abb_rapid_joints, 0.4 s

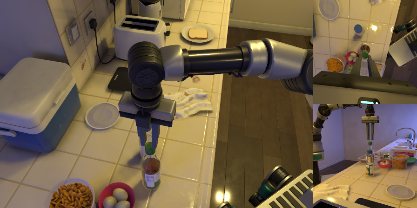R joints 68 48 56 57 -37 91 -68, 460 -412 266, 0 0 -100, -69 72 0, 22. Torso joints 258. Camera 639 -72 853, -34 -57 -75, -86 52 -1
MoveAbsJ [68.2,47.5,55.6,56.9,-37.3,91.3,-68.1], vmax, fine, tool0;
g_MoveTo 21.7;
Set_torso [258.1];

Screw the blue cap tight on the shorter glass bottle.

MoveAbsJ [71.5,50.6,64.5,58.7,-44.3,92.4,-111.3], vmax, fine, tool0;
g_MoveTo 18.7;
